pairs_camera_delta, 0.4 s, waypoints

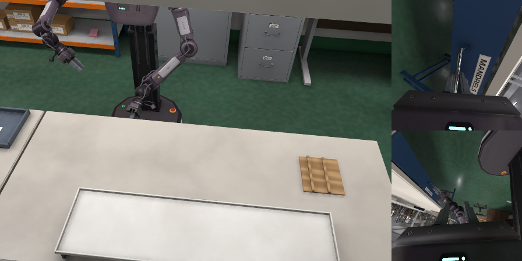R -639 -347 2038, 69 66 30, 6 -47 88, 35. L -359 -23 1988, -30 93 -22, -2 -24 -97, 10. Base. Camera 2130, 3 -69 -72

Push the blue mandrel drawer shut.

R: position x=+0 y=+1 z=-1 grip=+14 | L: position x=+3 y=+3 z=-3 rotation rx=-0.2 ry=-0.3 rz=-0.4 grip=+19 | base forward=+0 left=+0 turn_left=+0.0
